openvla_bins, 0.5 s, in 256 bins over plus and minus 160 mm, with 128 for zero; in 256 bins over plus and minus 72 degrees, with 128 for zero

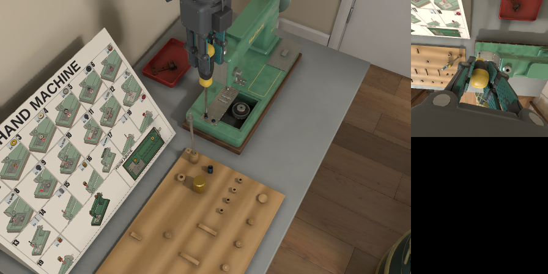R 1 -158 840, 0 59 81, 69 -59 43, 27. Base. Camera 840, -1 -57 -82

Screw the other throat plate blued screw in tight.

128 126 122 128 121 117 0 128 128 128
